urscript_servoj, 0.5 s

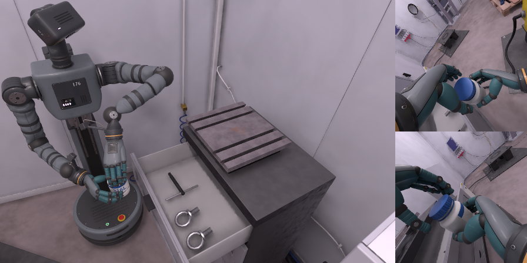R joints -4 5 -20 103 49 -22 41, 454 51 207, 27 95 -14, 96 -28 -6, 63, tips 10 9 124, 21 85 125, 3 87 125, -12 88 122, -28 79 109. L joints 105 37 -110 117 60 -58 67, 453 48 280, 1 4 -100, -91 40 0, 84, tips 15 3 124, 21 -96 125, 4 -96 126, -12 -96 122, -27 -96 107. Torso joints 730. Camera 1119 -20 1017, -64 41 -65, 50 86 4
servoj([-0.0779, 0.0791, -0.3555, 1.7934, 0.8608, -0.3855, 0.7114]) # right
rq_move(89) # right
set_thumb([0.010, 0.009, 0.124]) # right
set_index([0.021, 0.085, 0.125]) # right
set_middle([0.003, 0.087, 0.125]) # right
set_ring([-0.012, 0.088, 0.122]) # right
set_little([-0.028, 0.079, 0.109]) # right
servoj([1.8363, 0.6437, -1.9149, 2.0370, 1.0534, -1.0158, 1.1713]) # left
rq_move(32) # left
set_thumb([0.015, 0.003, 0.124]) # left
set_index([0.021, -0.096, 0.125]) # left
set_middle([0.004, -0.096, 0.126]) # left
set_ring([-0.012, -0.096, 0.122]) # left
set_little([-0.027, -0.096, 0.107]) # left
set_torso([0.730])

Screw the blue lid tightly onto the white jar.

servoj([-0.0793, 0.0816, -0.3556, 1.7962, 0.8619, -0.3846, 0.7121]) # right
rq_move(128) # right
set_thumb([0.019, 0.055, 0.112]) # right
set_index([0.021, 0.059, 0.121]) # right
set_middle([0.004, 0.070, 0.122]) # right
set_ring([-0.012, 0.082, 0.122]) # right
servoj([1.7842, 0.3045, -1.8583, 1.8905, 1.1184, -1.6522, 2.1071]) # left
set_ring([-0.012, -0.097, 0.122]) # left
set_little([-0.028, -0.098, 0.106]) # left
set_torso([0.731])
